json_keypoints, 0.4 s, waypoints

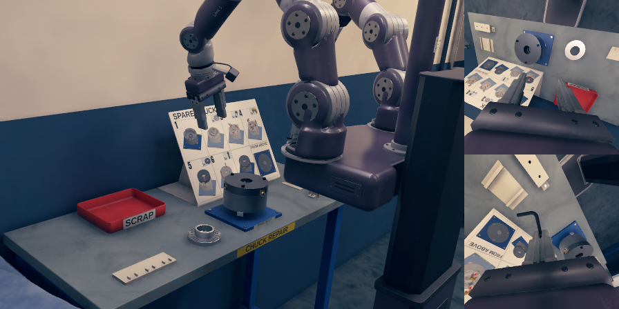R 408 -249 187, -3 23 -97, -88 45 14, 5. L 399 154 310, 0 -32 -95, -1 95 -32, 61. Base. Camera -486 1050 616, 64 -71 -30, -73 -68 7
{"right": {"points": [411.9, -276.8, 303.4, 419.2, -254.2, 185.2, 397.5, -243.2, 188.5]}, "left": {"points": [399.0, 192.3, 423.7, 398.7, 192.0, 297.1, 399.3, 115.6, 323.0]}, "base": [0.0, 0.0, 0.000]}

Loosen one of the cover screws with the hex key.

{"right": {"points": [411.4, -229.5, 307.5, 409.2, -192.3, 193.0, 394.7, -179.9, 199.0]}, "left": {"points": [386.7, 177.5, 402.2, 387.4, 158.7, 278.5, 388.3, 94.7, 308.5]}}
